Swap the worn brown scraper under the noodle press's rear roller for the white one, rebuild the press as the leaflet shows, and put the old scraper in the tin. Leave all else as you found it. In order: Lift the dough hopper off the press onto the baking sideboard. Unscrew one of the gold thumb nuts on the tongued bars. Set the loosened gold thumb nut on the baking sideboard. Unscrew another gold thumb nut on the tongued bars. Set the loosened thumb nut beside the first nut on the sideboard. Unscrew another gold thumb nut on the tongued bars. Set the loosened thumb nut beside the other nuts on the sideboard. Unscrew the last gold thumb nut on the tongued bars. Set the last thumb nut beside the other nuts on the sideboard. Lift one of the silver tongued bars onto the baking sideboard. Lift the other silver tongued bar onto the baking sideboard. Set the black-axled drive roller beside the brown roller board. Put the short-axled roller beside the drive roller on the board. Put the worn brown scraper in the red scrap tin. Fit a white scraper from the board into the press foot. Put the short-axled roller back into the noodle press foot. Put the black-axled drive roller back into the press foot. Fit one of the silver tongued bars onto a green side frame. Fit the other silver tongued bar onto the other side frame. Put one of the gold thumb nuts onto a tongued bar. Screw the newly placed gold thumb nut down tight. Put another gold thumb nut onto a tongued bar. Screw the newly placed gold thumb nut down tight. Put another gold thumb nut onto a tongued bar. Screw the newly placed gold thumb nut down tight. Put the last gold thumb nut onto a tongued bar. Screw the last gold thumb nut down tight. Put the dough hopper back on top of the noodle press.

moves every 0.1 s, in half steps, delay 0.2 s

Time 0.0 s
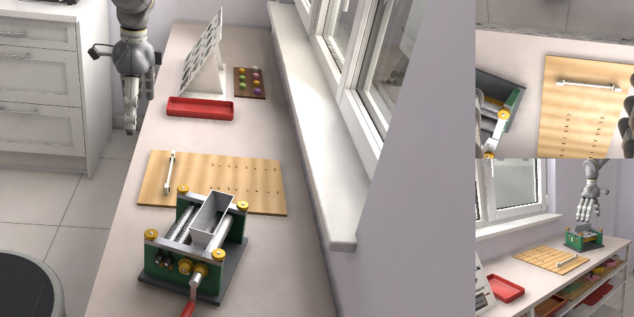C533 R450641515499600500493500600152t500408676i530590678m500590678r470590678e369517507

hold
E510502
E534506
E568511
E599516
E620519
E624520
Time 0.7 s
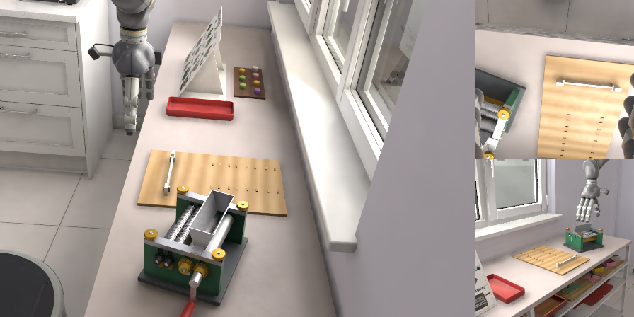C533 R450641515499600500493500600152t500408676i530590678m500590678r470590678e369517507

E612518
E584514
E549508
hold
hold
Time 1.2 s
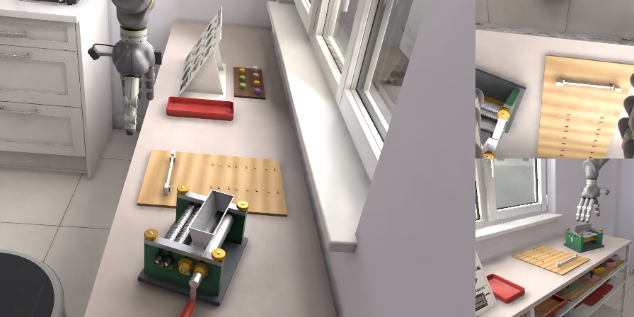C533 R450641515499600500493500600152t500408676i530590678m500590678r470590678e369517507

hold
hold
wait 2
B500500498
B501500490
B502500477
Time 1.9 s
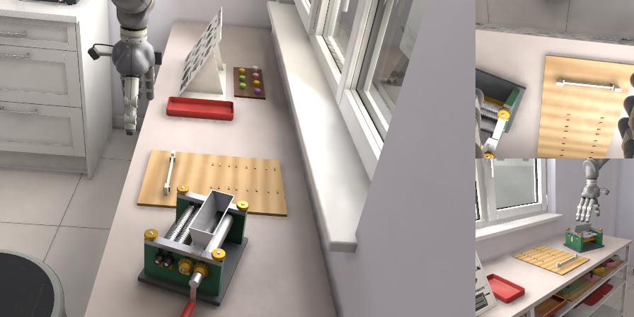C533 R450641514499600500493500600152t500408676i530590678m500590678r470590678e369517507

R500500498 B504500463
R501500496 B505500450
B506500441
B507500434
R500500498 B507500430
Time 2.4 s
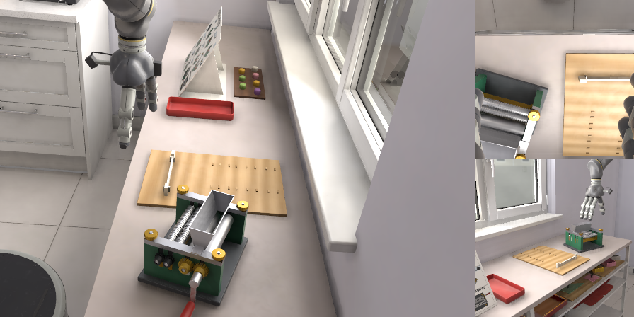C533 R453641493499600500509500600152t500408676i530590678m500590678r470590678e371517498

B507500428
B507499431
B506500437
B505500445
R498498502 B505500455
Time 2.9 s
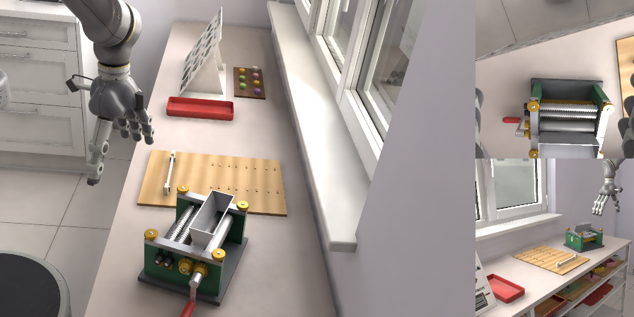C533 R449641457499600500534500594152t500408676i530590678m500590678r470590678e371517484

B504500468
R500500502 B502500482
R501500504 B503500495
B514500501
B530500501
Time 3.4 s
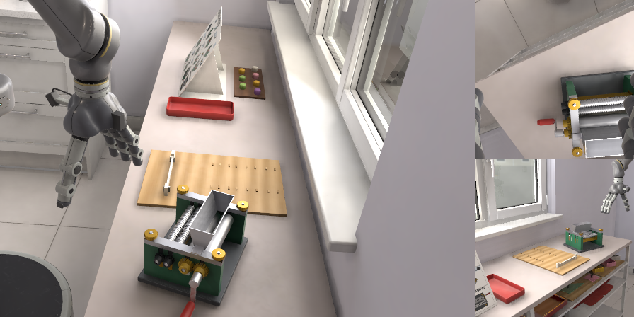C533 R445640444500600500544500590152t500408676i530590678m500590678r470590678e370517478

B543500499
B550500499
B551500499
B545500499
B533500499
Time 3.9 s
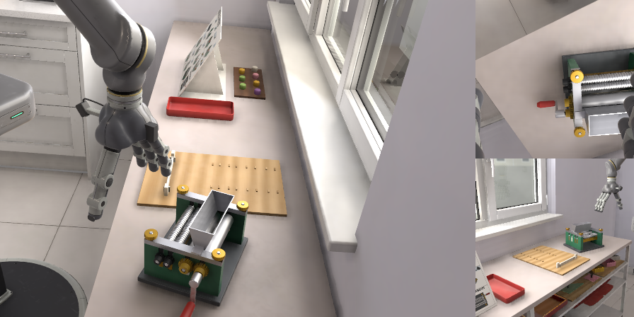C533 R466641433499600500544500590152t500408676i530590678m500590678r470590678e391517468

B518500500
hold
hold
hold
hold
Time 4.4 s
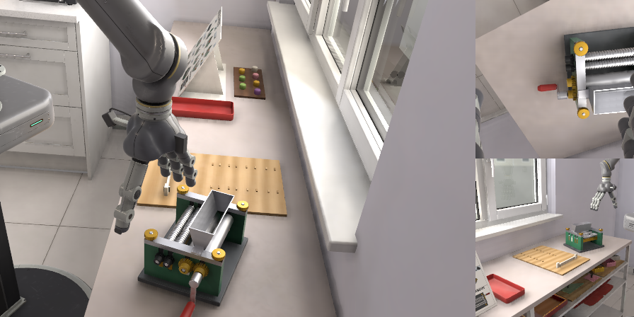C533 R474641429499600500544500590152t500408676i530590678m500590678r470590678e399517463

R506500507500506500500
R511500516500514500500
R517500524500520500500
R521500532500526500500
R523498533500528500500
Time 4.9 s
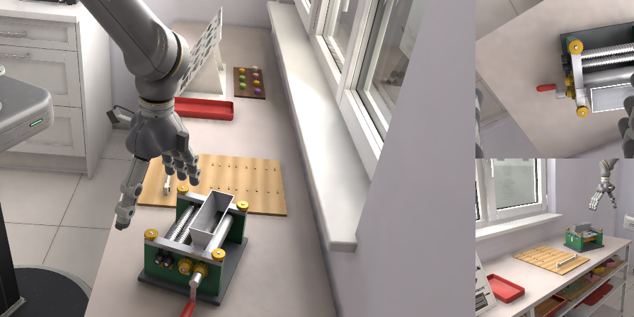C533 R476641433499600500552500585152t500408676i530590678m500590678r470590678e400518464

R523498533500528500500
R521498532500528500500
R521498532500528500500
R522498534500528500500
R524498535500528500500
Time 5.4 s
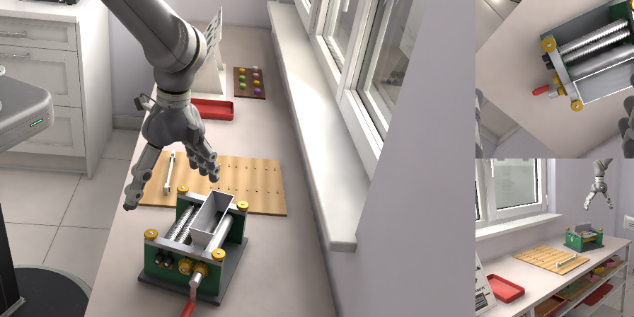C533 R482640442499600500574501567152t500408676i530590678m500590678r470590678e403518468

R523498533502528499500
R521498532502528499500
R517500526500522500500
R513500519500514500500
R506500509500508500500
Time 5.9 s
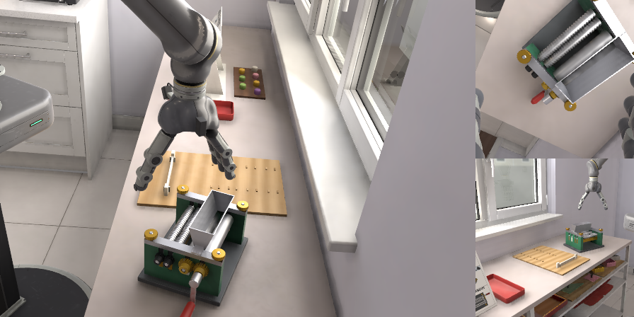C533 R488640451499600501589501546152t500408676i530590678m500590678r470590678e407519471

R502500501
hold
hold
R505504503500506500500t500504500i500496500m500496500r500496500
R509510504500514500500t500512500i500488500m500488500r500488500
R514518507499522498500
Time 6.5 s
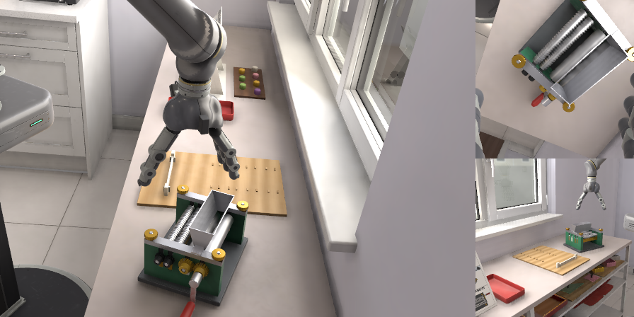C533 R489640452499600501591501542152t500408676i530590678m500590678r470590678e408520471

R517522510499528498500t500510499i500490499m500490499r500490499
R517524510500530500500t500508499i500490499m500490499r500490499
R519524509500530500500t500507500i500489500m500489500r500489500
R521524509499532498500t500506500i500488500m500488500r500488500
R522522511499532498500t500507500i500487500m500487500r500487500
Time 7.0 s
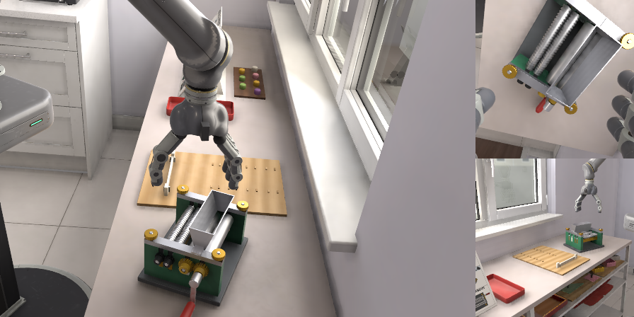C533 R494646455499600501598501519126t500423676i530572678m500572678r470572678e414523472

R519522509502530499500t500507500i500495500m500495500r500495500
R519524509502530499500t500508499i500495500m500495500r500495500
R519524509499530498500t500509499
R517522510499530498500t500501500i500499500m500499500r500499500
R515518508499524498500t500507501i500493500m500493500r500493500
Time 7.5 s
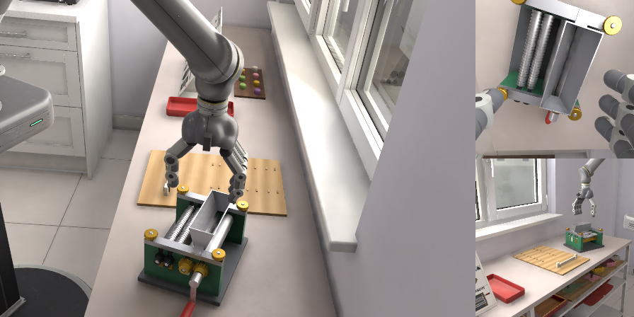C533 R500653458500600501599500486102t500434676i530560678m500560678r470560678e421527474

R511512503500516500500t500502500i500499500m500499500r500499500
R505506503500508500500t500510500i500495500m500495500r500495500
R501502502t500503499i500502500m500502500r500502500
hold
Rt500499500
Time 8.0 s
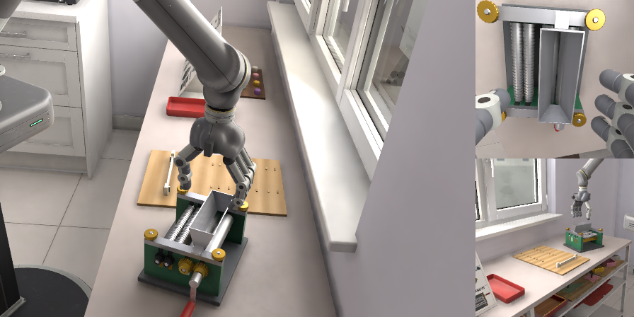C533 R503656459500600501596500472092t500440676i530556678m500556678r470556678e424529476

R500502500t500503500i500495500m500495500r500495500
R500510500t500505500i500495500m500495500r500495500
R502522499i500495500m500495500r500495500
R504536499500502500500t500505500i500497500m500497500r500497500
R506544498t500508500i500495500m500495500r500495500
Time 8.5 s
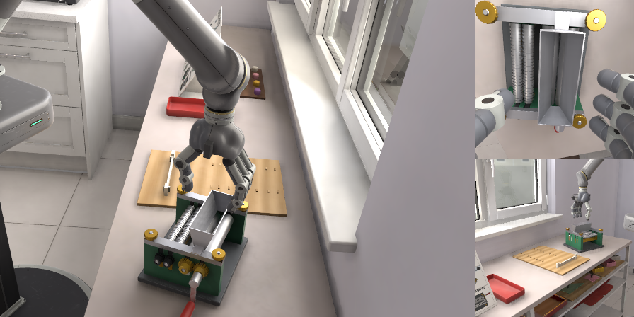C533 R503659459500600501596500472085t500444676i530553678m500553678r470553678e425530476

R503550497t500502500i500498500m500498500r500498500
R501548498t500510500i500494500m500494500r500494500
R502540499t500499500i500501500m500501500r500501500
R502528499t500498500
R500512500
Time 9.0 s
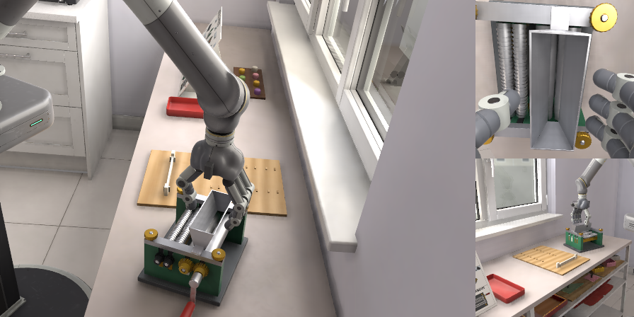C533 R504671459500600501596500471073t500452676i530548678m500548678r470548678e432536474

hold
hold
R500500500
Rt500504500i500496500m500496500r500496500
R500500500500502500500t500505500i500495500m500495500r500495500
Ri500495500m500495500r500495500
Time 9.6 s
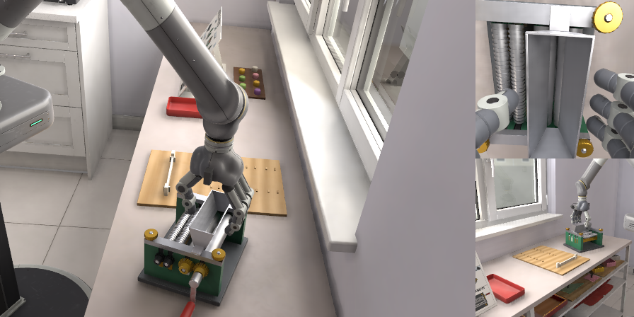C533 R504673459500600501596500471079t500448676i530550678m500550678r470550678e432537474

Rt500505500i500495500m500495500r500495500
Rt500505500i500495500m500495500r500495500
Rt500505500i500495500m500495500r500495500
Rt500505500i500495500m500495500r500495500
Rt500505500i500495500m500495500r500495500
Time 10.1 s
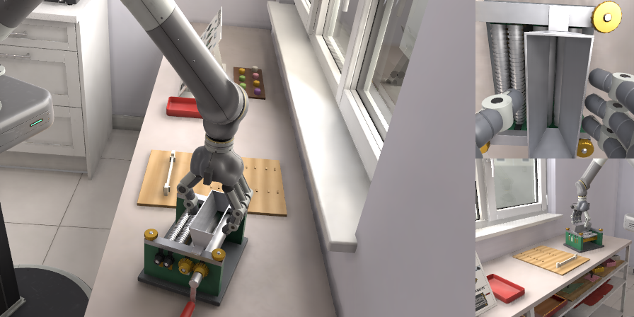C533 R504673459500600501596500471064t500455676i530542678m500542678r470542678e432537474

Rt500505500i500495500m500495500r500495500
Rt500505500i500495500m500495500r500495500
Rt500505500i500495500m500495500r500495500
Rt500505500i500495500m500495500r500495500
Rt500505500i500495500m500495500r500495500
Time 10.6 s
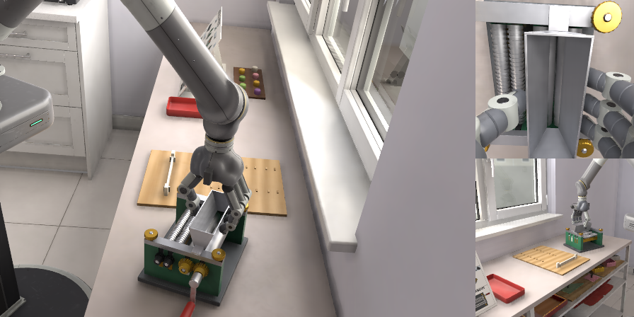C533 R504673459500600501596500471052t500461676i530536678m500536678r470536678e432537474

Rt500501500i500495500m500495500r500495500
Rt500503499i500499499m500499499r500499499
Rt500509498i500497499m500497499r500497499
Rt500516496i500494498m500494498r500494498
Rt500516496
Ri500492498m500492498r500492498
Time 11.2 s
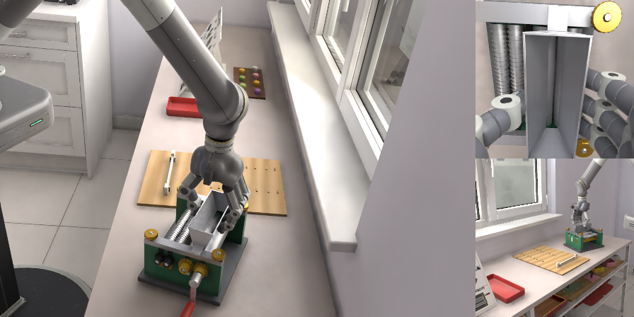C533 R504673459500600501596500471045t500464676i530533678m500533678r470533678e432537474

Rm500491498r500491498
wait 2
R500498500
R500496500
R500492500
R500488500
R500488500
R499488498
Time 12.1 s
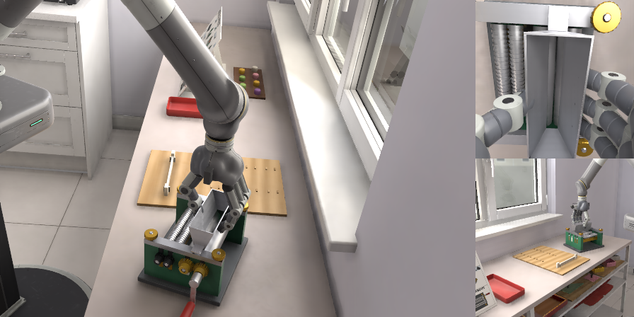C533 R504671459500600501596500471043t500465676i530532678m500532678r470532678e432536475

R499486498
R500486500
R500488500
R500490500
R500488500
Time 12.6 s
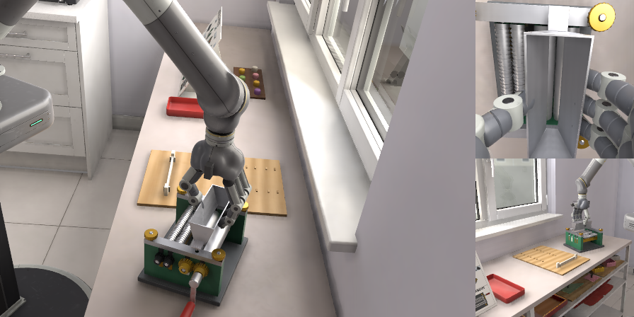C533 R504668459500600501596500471043t500465676i530532678m500532678r470532678e430535475

R500488500
R500490500
R500492500
R500494500
hold
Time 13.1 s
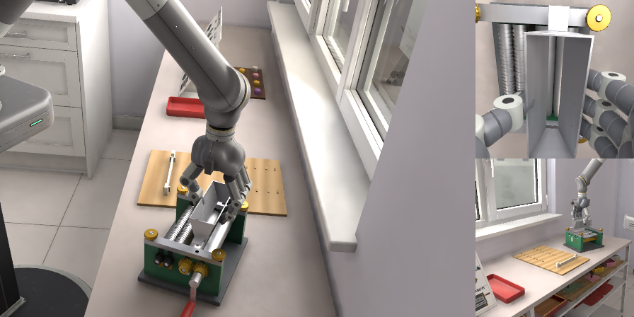C533 R504666459500600501596500471043t500465676i530532678m500532678r470532678e429534475

hold
R495484514
R490468532500498500500
R482470557
R476482573501496502500
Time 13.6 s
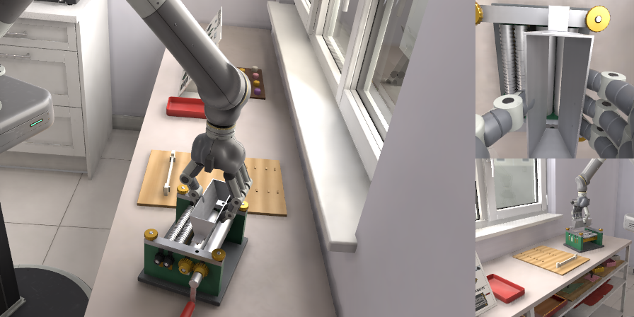C533 R504663461500600501596500471043t500465676i530532678m500532678r470532678e427531477

R475494583501494502500
R474498588
R473498592500496500500
R474498594500494500500
R474500596501494502500
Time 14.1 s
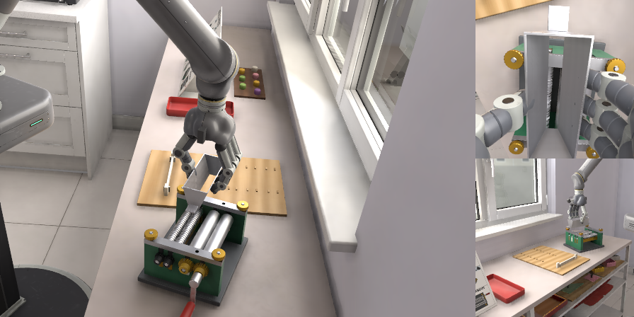C533 R496660485500600501597500475043t500465676i530532678m500532678r470532678e420527486

R474502596501494502500
R472502597500494500500
R473500599502494499500
R472500597
R474502594500496500500
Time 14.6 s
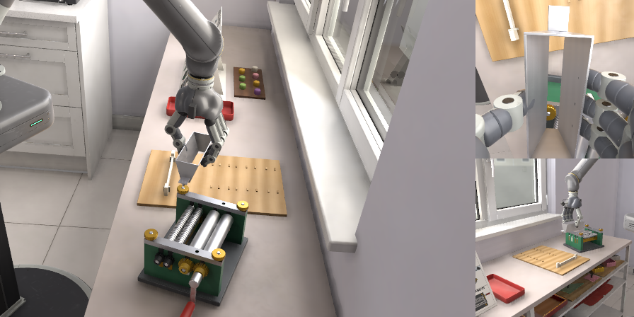C533 R489660509500600501598500480043t500465676i530532678m500532678r470532678e416525495

R476502594500492500500
R476504596500492500500
R476508594500494500500
R476510594502494499500e498512546
R476512596502492499500
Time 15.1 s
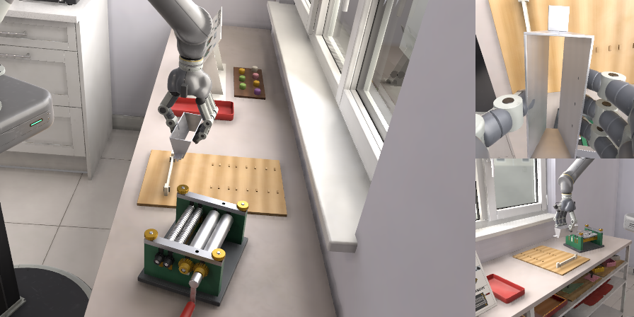C533 R481661538500600500599500486043t500465676i530532678m500532678r470532678e415526506

R474516596500492500500
R475520598500492500500
R475522600502492499500
R477524597502492499500
R476526594502494499500
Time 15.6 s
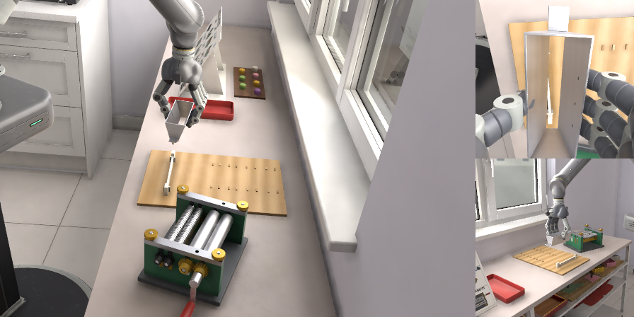C533 R474666563500600501600501492043t500465676i530532678m500532678r470532678e415532519

R477530591502494499500
R477534589500492500500
R477536585500492500500
R478536579502492499500
R481540574501492498500
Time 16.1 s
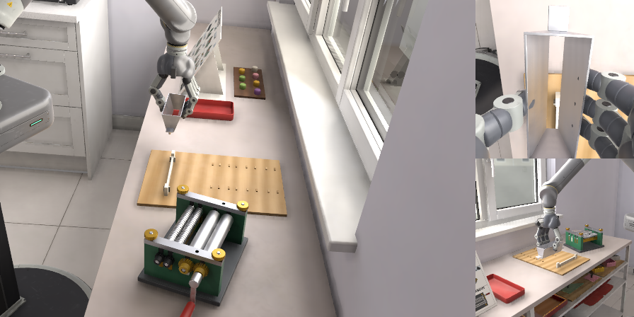C533 R467675589499600500600501499043t500465676i530532678m500532678r470532678e417543534

R483546569501492498500
R484562564502494499500
R486574554502494499500
R489568530
R494550510
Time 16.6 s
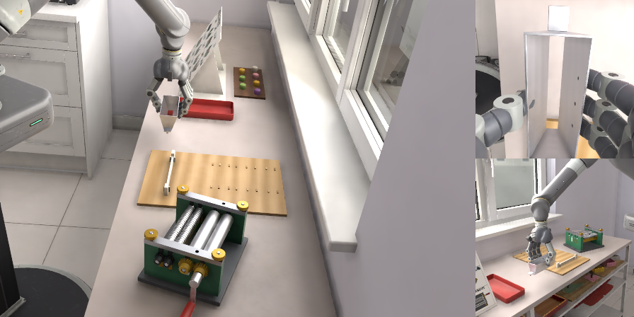C533 R462689608499600500600501506043t500465676i530532678m500532678r470532678e418558548

R500524500
hold
hold
hold
hold
